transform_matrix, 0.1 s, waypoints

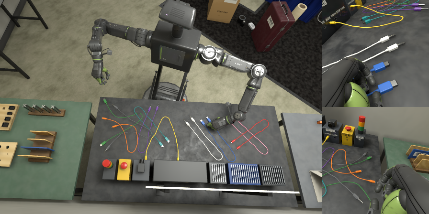R 360 -347 231, 4 38 -93, 100 -7 1, 4, tips 17 33 106, 18 61 108, 6 44 74, -10 40 66, -21 39 59. L 330 396 7, -24 -29 -93, -76 65 -1, 5, tips 17 -33 106, 18 -61 108, 6 -43 74, -10 -40 66, -22 -40 59. Base. Camera 867 107 1258, -40 -7 -92, -29 96 6
right matrix: 0.058 0.998 0.036 0.360 0.924 -0.067 0.377 -0.347 0.379 0.012 -0.925 0.231; gripper: 0.004; thumb: 0.017 0.033 0.106; index: 0.018 0.061 0.108; middle: 0.006 0.044 0.074; ring: -0.010 0.040 0.066; little: -0.021 0.039 0.059
left matrix: -0.601 -0.762 -0.239 0.330 -0.705 0.647 -0.291 0.396 0.377 -0.007 -0.926 0.007; gripper: 0.005; thumb: 0.017 -0.033 0.106; index: 0.018 -0.061 0.108; middle: 0.006 -0.043 0.074; ring: -0.010 -0.040 0.066; little: -0.022 -0.040 0.059
base: 0.000 0.000 0.000

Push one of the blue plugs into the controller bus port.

right matrix: 0.055 0.998 0.040 0.359 0.924 -0.066 0.378 -0.348 0.379 0.017 -0.925 0.231; ring: -0.010 0.040 0.065
left matrix: -0.601 -0.764 -0.235 0.330 -0.709 0.646 -0.284 0.397 0.368 -0.005 -0.930 -0.007; thumb: 0.017 -0.032 0.106; index: 0.018 -0.062 0.108; little: -0.021 -0.040 0.059
base: 0.000 0.001 0.000
